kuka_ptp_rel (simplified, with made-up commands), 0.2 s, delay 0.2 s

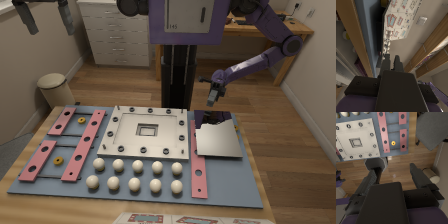R joints 170 -8 -36 104 38 -86 -14, 405 -424 1203, 0 0 -100, 0 -100 0, 94. L joints 24 61 82 126 116 -75 -130, 353 106 884, 90 -43 0, 0 1 100, 14. Torso joints 790. Base. Camera 942 -109 1398, -71 3 -70, 2 100 3

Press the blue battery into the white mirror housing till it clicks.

L: PTP_REL {A1 -1.42, A2 -2.27, A3 1.43, A4 -1.92, A5 1.56, A6 -2.91, A7 0.72}
